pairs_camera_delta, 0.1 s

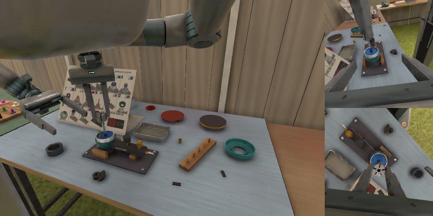R -215 20 602, 3 91 42, -97 12 -21, 35. L -342 49 633, 85 50 -16, -39 40 -83, 128. Base. Camera 431, -2 -91 -42

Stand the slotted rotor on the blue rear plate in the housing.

R: position x=+0 y=+6 z=+2 grip=-6 | L: position x=+0 y=+0 z=+0 | base forward=+0 left=+0 turn_left=+0.0
